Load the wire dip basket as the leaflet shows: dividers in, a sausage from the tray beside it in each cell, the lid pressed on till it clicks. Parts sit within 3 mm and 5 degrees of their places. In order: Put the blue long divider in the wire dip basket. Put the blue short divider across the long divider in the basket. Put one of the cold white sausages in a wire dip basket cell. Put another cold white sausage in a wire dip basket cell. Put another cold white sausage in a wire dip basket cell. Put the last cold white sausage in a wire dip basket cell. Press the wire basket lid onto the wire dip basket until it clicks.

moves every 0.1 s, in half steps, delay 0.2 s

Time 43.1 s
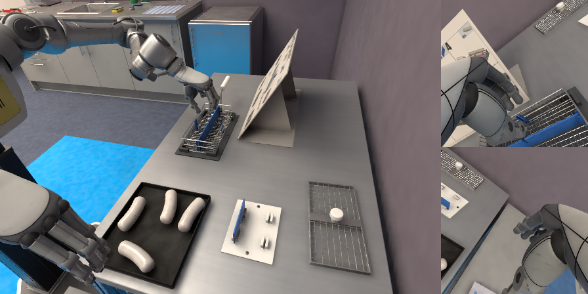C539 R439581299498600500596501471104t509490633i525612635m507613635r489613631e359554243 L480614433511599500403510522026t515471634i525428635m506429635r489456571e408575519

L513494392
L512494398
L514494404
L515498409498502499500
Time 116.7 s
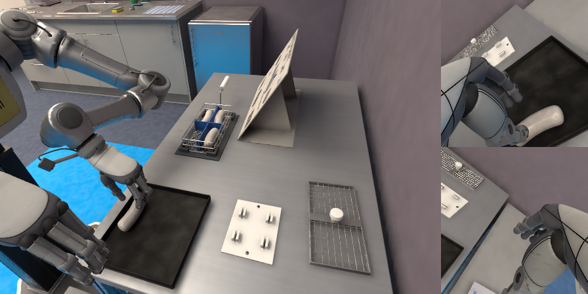C539 R439582299498600500596502471104t509490633i525612635m507613635r489613631e359554243 L434629357500600500405499530037t514476634i526423636m507423635r489457571e436599446

L495524502e493510505
L498520504e495508506
L498520504e495506506
L499516502
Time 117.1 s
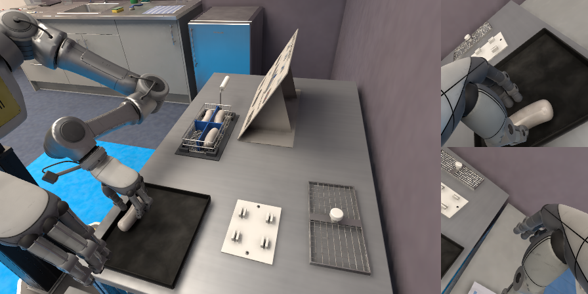C539 R439582299498600500596502471104t509490633i525612635m507613635r489613631e359554243 L434635356500600500405500530037t514476634i526423636m507423635r489457571e434601447

L499510502
L498506504
hold
hold
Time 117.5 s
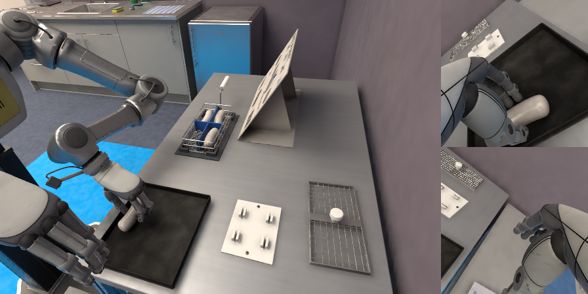C539 R439582299498600500596502471104t509490633i525612635m507613635r489613631e359554243 L434639356500600500405500530037t514476634i526423636m507423635r489457571e433602448

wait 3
L500498504
hold
L500498504
hold
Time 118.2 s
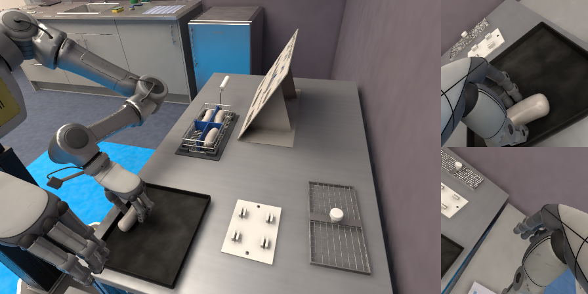C539 R439582299498600500596502471104t509490633i525612635m507613635r489613631e359554243 L434639357500600500405500530037t514476634i526423636m507423635r489457571e433602448

hold
Lt500498500i500503500m500501500
Lt501495500i500506500m500505500
Li500506500
Lt501495500i500506500m500505500
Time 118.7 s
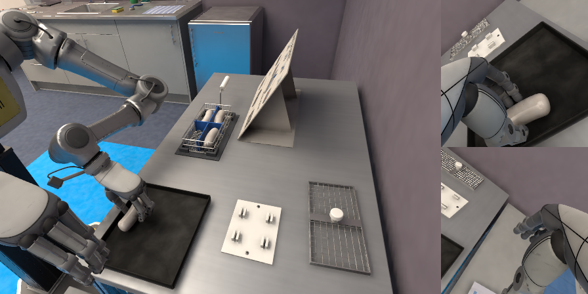C539 R439582299498600500596502471104t509490633i525612635m507613635r489613631e359554243 L434639357500600500405500530031t515474634i526427636m507425635r489457571e433602448

Lt500501500i500502500m500505500
Lm500505500
Lt500495499i499504499m500501499
Lt501489498i499505499m500501499r500500498
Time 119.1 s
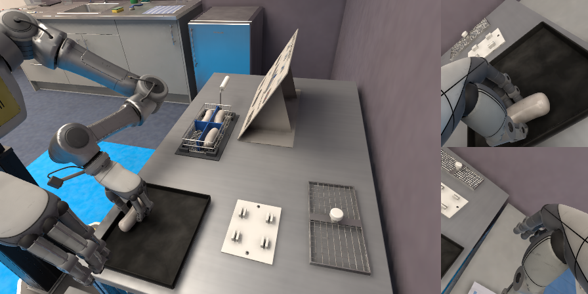C539 R439582299498600500596502471104t509490633i525612635m507613635r489613631e359554243 L434639357500600500405500530029t514475634i526429636m507430636r489457571e433602448

Lt502484496i499507498m500502498r500500497
Lt501486497m500504498r500500497
Lt501488497i499508498m500505498r500500497
Lt501489498r500500497
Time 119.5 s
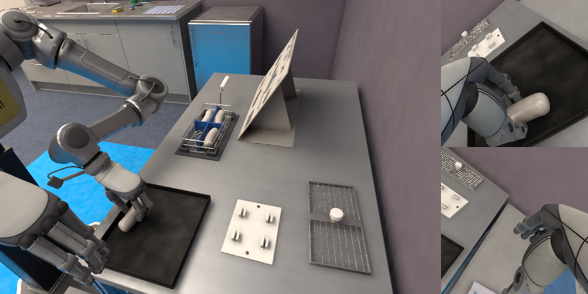C539 R439582299498600500596502471104t509490633i525612635m507613635r489613631e359554243 L434639357500600500405500530026t515471634i526429636m507428635r489457568e433602448

Lt501488498r500500497
Lt501488498r500500497
Lt501488497r500499497
Lt501488497r500499497
L499490502t501488497
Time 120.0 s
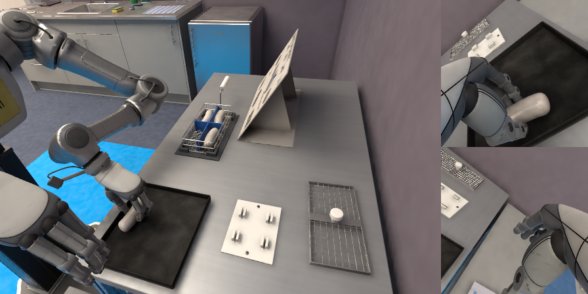C539 R439582299498600500596502471104t509490633i525612635m507613635r489613631e359554243 L434639357500600500405500530026t515472634i526430636m507429635r489456564e433602448

L499482502t501488497r500499498
L498474504t501488497
L498466504t501488497r500499499
L499458506t501488497r500498499
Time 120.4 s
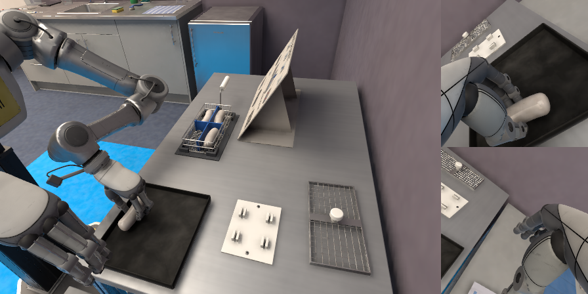C539 R439582299498600500596502471104t509490633i525612635m507613635r489613631e359554243 L434637357499600500405500530026t515472634i526430636m507429635r489455561e434601448

L500454509t501488497
L503452511t501488497e516474499
L509454518t501488497
L517456538t501488497
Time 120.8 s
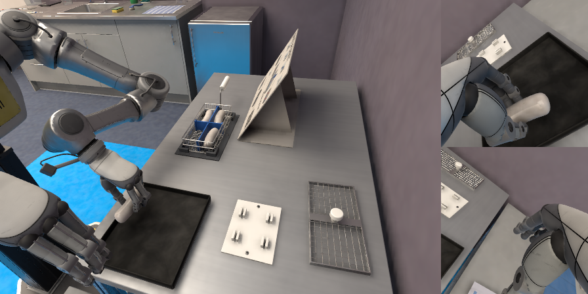C539 R439582299498600500596502471104t509490633i525612635m507613635r489613631e359554243 L434628358500600499405500530026t515472634i526430636m507429635r489453560e436597447

L523460559501500503500t501488497
L526466576t501488497
L528472584t501488497e498470591
L533484585502500501500t501488497m499504499e492468597
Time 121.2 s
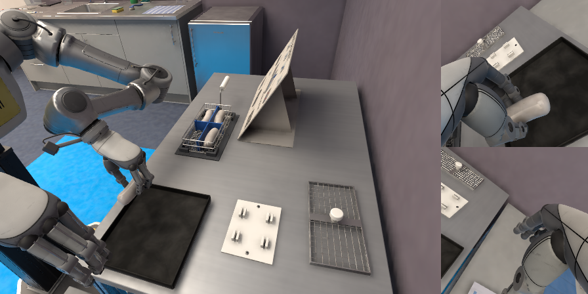C539 R439582299498600500596502471104t509490633i525612635m507613635r489613631e359554243 L439618370498600500405499530026t515472634i526430636m507429635r489453560e438592459

L537492580501500503500t501488497e484470596
L540496584501500503500t501488497e475470600
L542496589501500503500t501488497e468464605
L542500594t501488497e459464601
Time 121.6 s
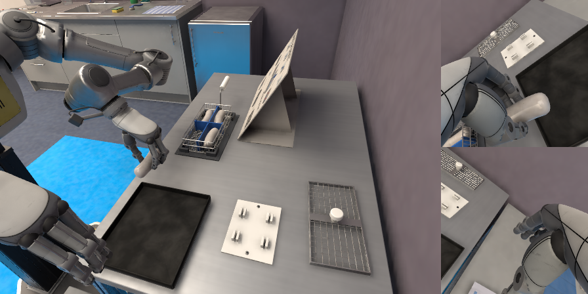C539 R439582299498600500596502471104t509490633i525612635m507613635r489613631e359554243 L448616388497600500405497530026t515471634i526430636m506429635r489453560e434586481

L544502593t501488497e455460596
L545500591502500501500t501488497
L545498591501500503500t501488497
L542498585t501488497
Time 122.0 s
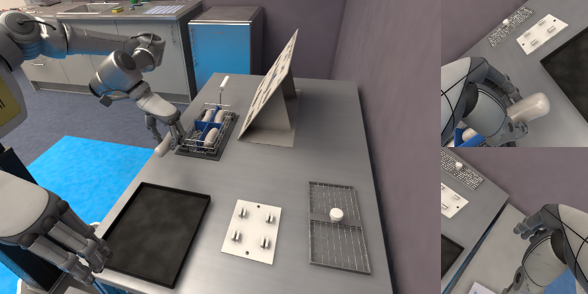C539 R439582299498600500596502471104t509490633i525612635m507613635r489613631e359554243 L458616408495600501405495530026t515471634i526430636m506429635r489453560e425576503

L534498578502498501500t500488497
L527500570502498501500t500488497
L524502562t500488497
L521506551500500500500t500488497
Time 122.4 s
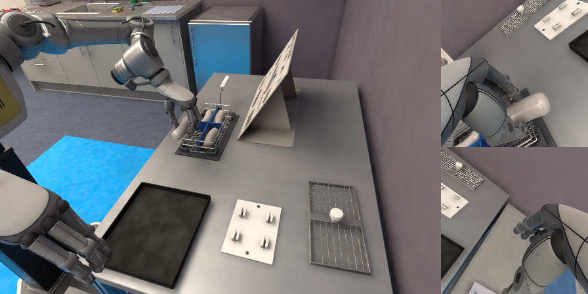C539 R439582299498600500596502471104t509490633i525612635m507613635r489613631e359554243 L465616424494600502405494530026t515471634i526430636m506429635r489453560e415566516

L516512542t500488497
L512520533t500488497
L510522525t500488497
L502514514500500500500t500488497
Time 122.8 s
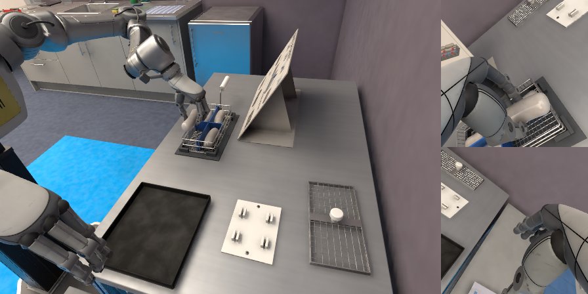C539 R439582299498600500596502471104t509490633i525612635m507613635r489613631e359554243 L470619435493600501405493530026t515471634i526430636m506429635r489453560e409563522

L498504504t500488497e503494499
Lt500488497e506494497
Lt500488497
Lt500488497
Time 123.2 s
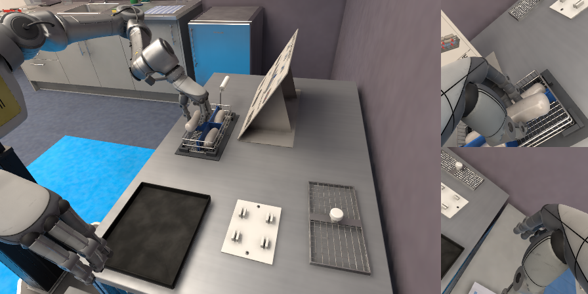C539 R439582299498600500596502471104t509490633i525612635m507613635r489613631e359554243 L471622437493600501405493530026t515471634i526430636m506429635r489453560e408562522

L498506499t500488497
L498514499t500488497
L496518498t500488497
L496516498t500488497
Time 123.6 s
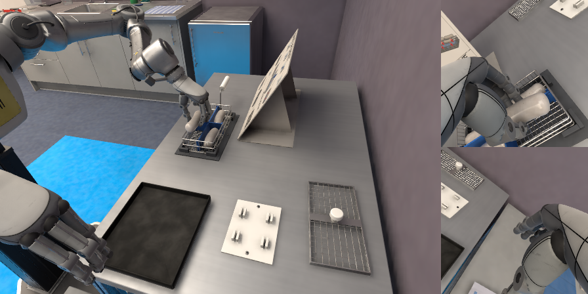C539 R439582299498600500596502471104t509490633i525612635m507613635r489613631e359554243 L471623437493600502405493530026t515471634i526430636m506429635r489453560e408563522

L496514498t500488497
L496514498t500488497
L498510499t500488497m500504499
L497506501t499488497
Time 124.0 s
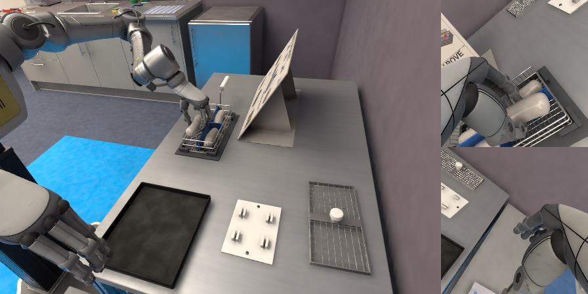C539 R439582299498600500596502471104t509490633i525612635m507613635r489613631e359554243 L471627437493600502405493530026t515471634i526430636m506429635r489453560e408566522

L497502501t499488498
Lt499488497
L498498499t499488497
Lt499488497
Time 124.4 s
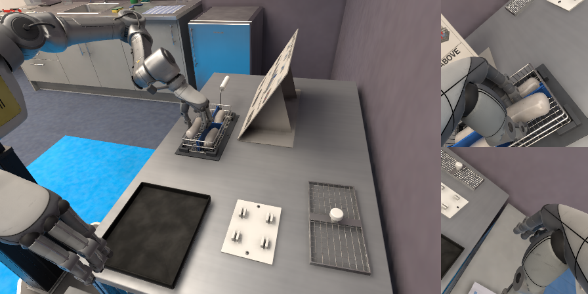C539 R439582299498600500596502471104t509490633i525612635m507613635r489613631e359554243 L471629437493600502405493530026t515472634i526430636m506429635r489453560e408567522

Lt499488497
Lt499488497
L496498498t499488497
Lt499488497
Lt499488497
L498496499t499488497
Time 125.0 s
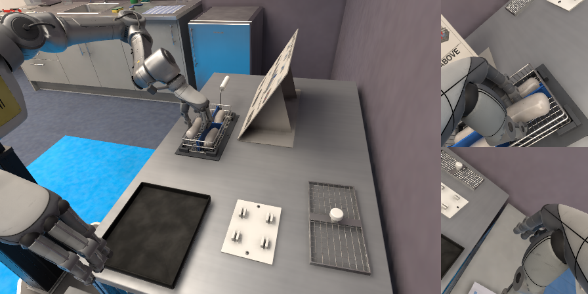C539 R439582299498600500596502471104t509490633i525612635m507613635r489613631e359554243 L471629437493600501405493530026t515471634i526430636m506429635r489453560e408567521

Lt499488497
Lt499488497
Lt499494499i500504499m500502499
Lt500501500i500501500m500501500
Li500499500m500499500
hold
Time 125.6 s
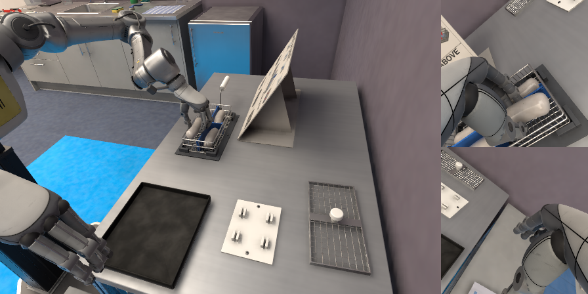C539 R439582299498600500596502471104t509490633i525612635m507613635r489613631e359554243 L471629437493600502405493530028t515473635i526429636m507428635r489453560e408567521

Lt500500499i500498500m500498500
Lt500501500
Lt499504500i500494500m500495500r500502504
Lt500503500m500496500r500503507
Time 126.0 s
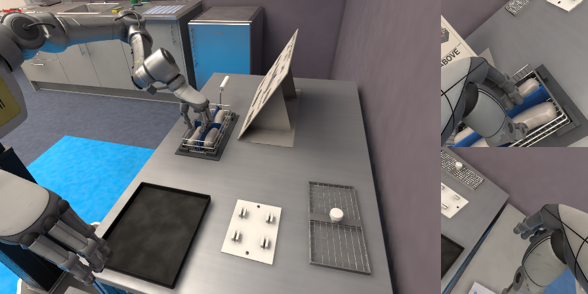C539 R439582299498600500596502471104t509490633i525612635m507613635r489613631e359554243 L471629437493600502405493530031t515474634i526427636m507426635r489453560e408567521

Lr500503507
Lr500501506
Lr500501504
Lr500500503
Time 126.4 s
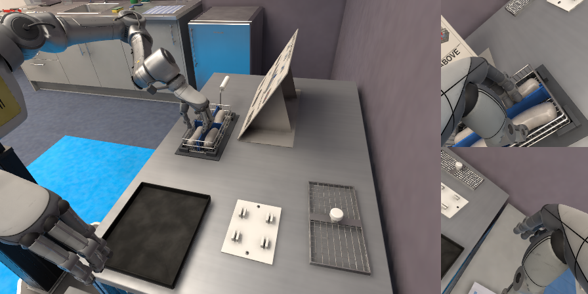C539 R439582299498600500596502471104t509490633i525612635m507613635r489613631e359554243 L471629437493600502405493530036t514475634i526422636m507423635r489456568e408567521

Lr500500502
hold
Lt500502501
L497490501t499505501i500497500m500497500
L499474502t499509501i500495500m500494500
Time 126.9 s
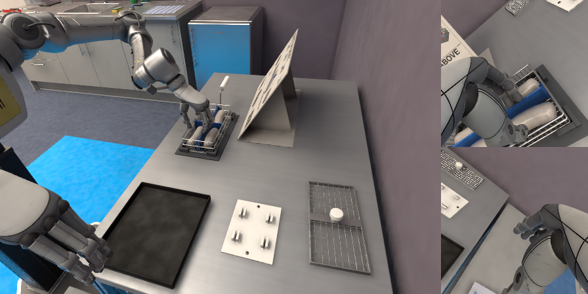C539 R439582299498600500596502471104t509490633i525612635m507613635r489613631e359554243 L471629437493600502405493530036t514475634i526422636m507423635r489456571e408567521

L500460500t499507500m500495500
L498454499500496500500t500502500
L505450494499490497500t500499499i500499499
L521450486499486493500
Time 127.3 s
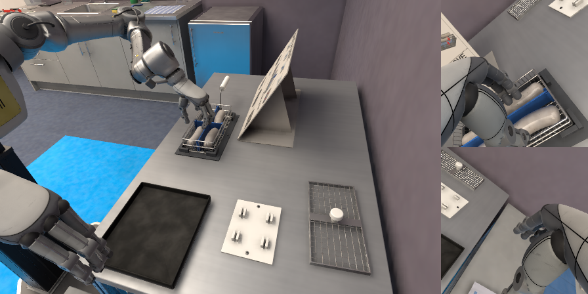C539 R439582299498600500596502471104t509490633i525612635m507613635r489613631e359554243 L471622437493600501404493529049t513483635i526418636m507417636r489456571e409562522

L538448475499482493500
L555444463499480493500
L548456468499484493500
L520478483
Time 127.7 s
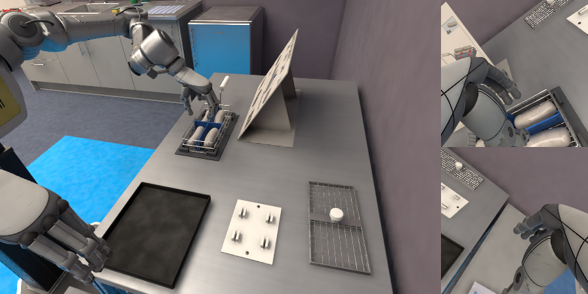C539 R439582299498600500596502471104t509490633i525612635m507613635r489613631e359554243 L479610432498600500401498516048t513481634i526417635m507417636r489456571e416563516

L502492496
hold
hold
hold
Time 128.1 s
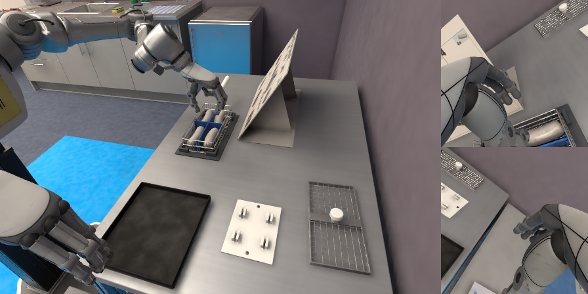C539 R439582299498600500596502471104t509490633i525612635m507613635r489613631e359554243 L482607429500600499401500513048t513481634i526417635m507417636r489456571e419564513

L498500499
L498500499
L497500501
hold
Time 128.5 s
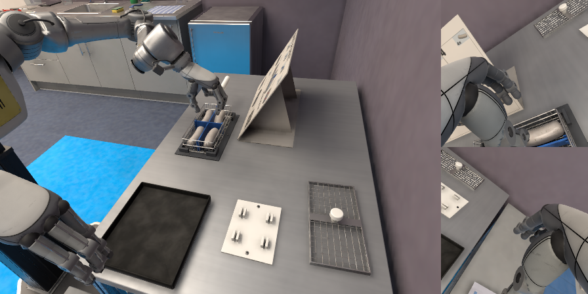C539 R439582299498600500596502471104t509490633i525612635m507613635r489613631e359554243 L483608429500600499401500513048t513481634i526417635m507417636r489456571e419564513

hold
hold
B501500496
B503502484
B506503468
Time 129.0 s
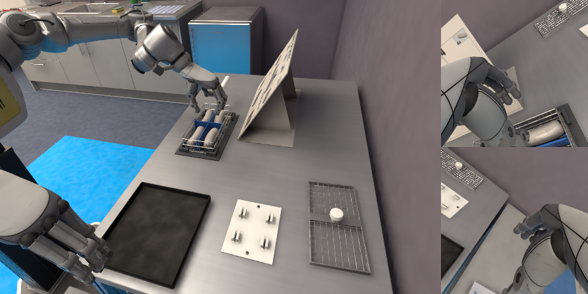C539 R439582299498600500596502471104t509490633i525612635m507613635r489613631e358554243 L483608429500600499401500513048t513481634i526417635m507417636r489456571e420564513

B509504453
B511505442
L499498497 B512506436
B512506434
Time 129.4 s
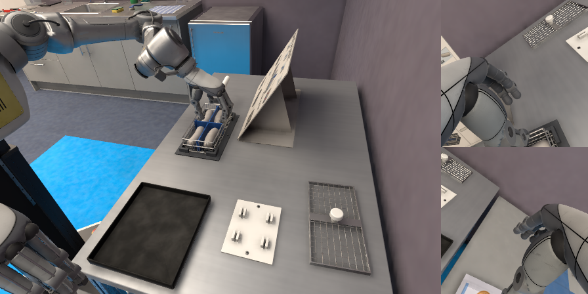C539 R431582286498600500592502460104t509490633i525612635m507613635r489613631e342554239 L489608411500600499403500524048t513481634i526417635m507417636r489456571e438564498

B511505438
B510505446
B508504458
B505502474
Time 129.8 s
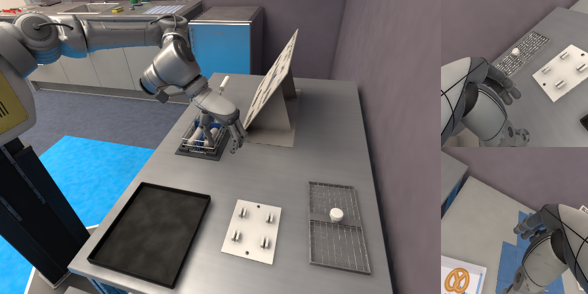C539 R412582265498600501581502442104t509490633i525612635m507613635r489613631e318554238 L495608375500600500410500544048t513481634i526417635m507417636r489456571e461564474

hold
hold
hold
hold
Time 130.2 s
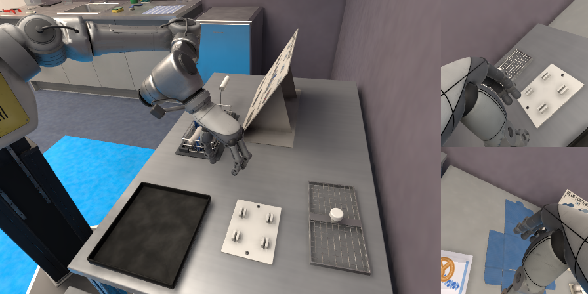C539 R407582261498600501579502438104t509490633i525612635m507613635r489613631e312554238 L495608366500600500412500548048t513481634i526417635m507417636r489456571e466564468

hold
hold
hold
hold
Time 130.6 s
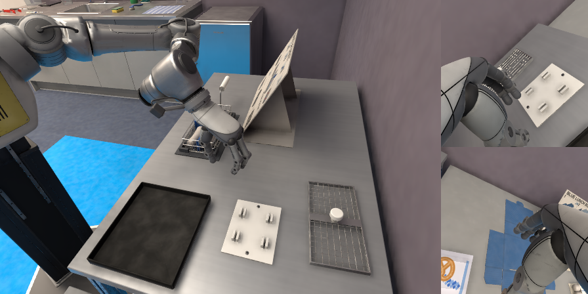C539 R407582261498600501579502438104t509490633i525612635m507613635r489613631e312554238 L495608367500600500412500548048t513481634i526417635m507417636r489456571e466564468

L542498488
L585498474
L597500469
L592500473
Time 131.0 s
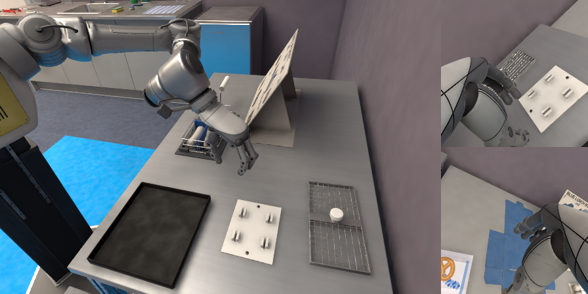C539 R407582261498600500579501438104t509490633i525612635m507613635r489613631e312554238 L504608364499600500412499548048t513481634i526417635m507417636r489456571e468565464

L587502475499498497500
L583504478
L579506482
L576504483e512502450
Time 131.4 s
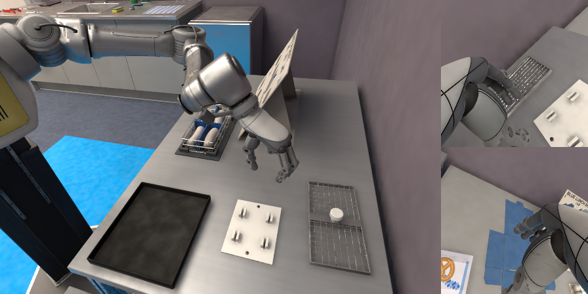C539 R407582261498600500579502438104t509490633i525612635m507613635r489613631e312554238 L525609358499600500412499547048t513481634i526417635m507417636r489456571e471567453

L570506482e511502447
L564510481e511506445
L558512483499498497500
L550510485
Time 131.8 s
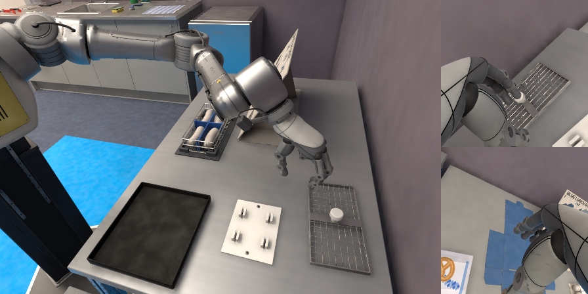C539 R407582261498600500579502438104t509490633i525612635m507613635r489613631e312554238 L542612354499600500412499547048t513481634i526417635m507417636r489456571e473567443

L543512486
L539514486
L537514490499498497500
L532514494
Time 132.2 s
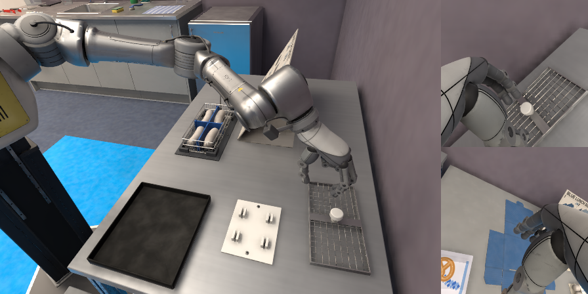C539 R407582261498600500579502438104t509490633i525612635m507613635r489613631e312554238 L551615351499600500412499547048t513481634i526417635m507417636r489456571e474568433

L527518496
L522520496
L517526493
L515530497
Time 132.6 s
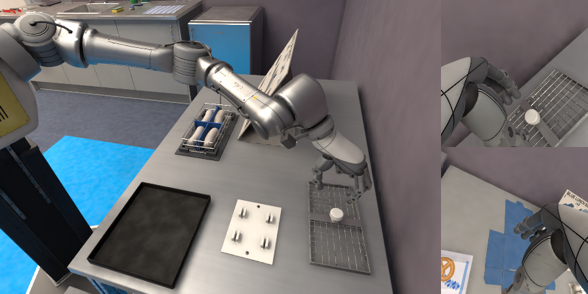C539 R407582261498600500579502438104t509490633i525612635m507613635r489613631e312554238 L558619349499600500411499546048t513481634i526417635m507417636r489456571e474569426

L513536497
L510538498
L503524499
hold
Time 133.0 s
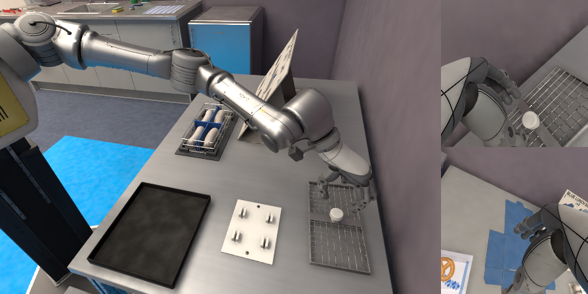C539 R407582261498600500579502438104t509490633i525612635m507613635r489613631e312554238 L562627348499600500411500546048t513481634i526417635m507417636r489456571e473573420

hold
hold
hold
hold
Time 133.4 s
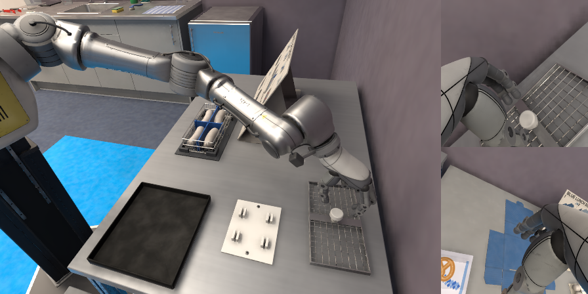C539 R407582261498600500579502438104t509490633i525612635m507613635r489613631e312554238 L562628348500600500411500546048t513481634i526417635m507417636r489456571e473573420

hold
L495496502
hold
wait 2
L497508501
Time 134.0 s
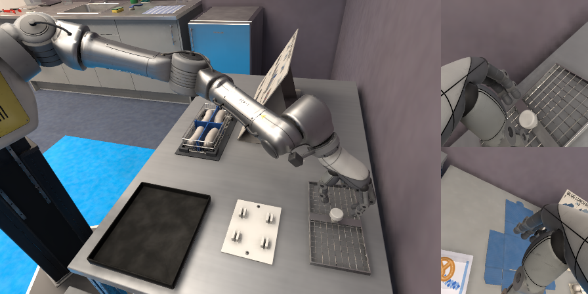C539 R407582261498600500579502438104t509490633i525612635m507613635r489613631e312554238 L562628348500600500411500546048t513481634i526417635m507417636r489456571e473573420

L496518498
L496522500
L498522504
L498524504
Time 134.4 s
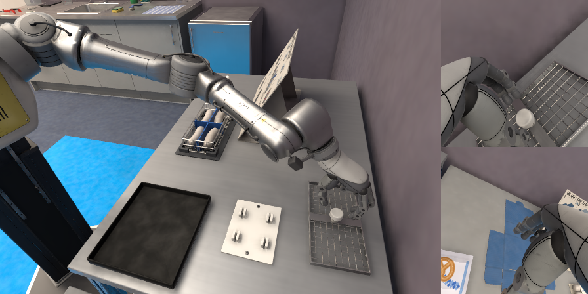C539 R407582261498600500579502438104t509490633i525612635m507613635r489613631e312554238 L561632348500600500411500546048t513481634i526417635m507417636r489456571e472575419

L497522501
L497512501
hold
hold
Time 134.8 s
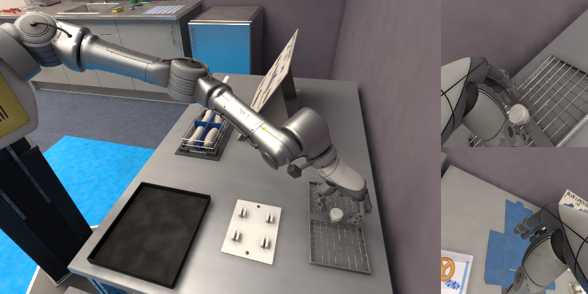C539 R407582261498600500579502438104t509490633i525612635m507613635r489613631e312554238 L562636348500600500411500546048t513481634i526417635m507417636r489456571e472577417

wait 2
Lt500497500i500503500m500504499
Lt501495500i500504500m500505499
Li500504500m500505500
Lt501496500i500504500m500504500
Lt500497500i500504500m500504500
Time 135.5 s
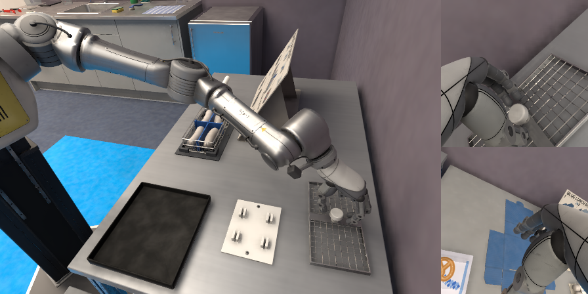C539 R407582261498600500579502438104t509490633i525612635m507613635r489613631e312554238 L562636348500600500411500546040t514477634i526421635m507422635r489456571e472577417

Lt500497500i500504500m500505500
Lt500497500i500504500
Lt501497500i500504500m500504500
Lt501497500i500504500m500504500
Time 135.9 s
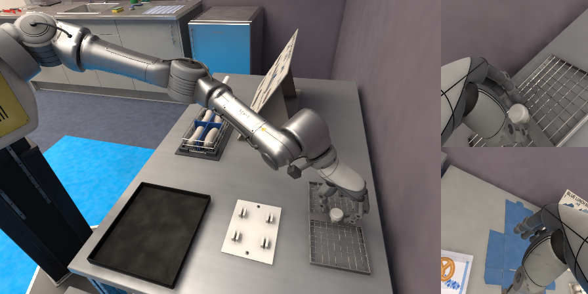C539 R407582261498600500579502438104t509490633i525612635m507613635r489613631e312554238 L562636348500600500411500546032t515474634i526426635m507427635r489456571e472577417

Lt501497500i500504500m500504500
Lt501497500i500504500m500504500
Lt500499500i500504500m500502500
Lt500501500i500504500m500499500
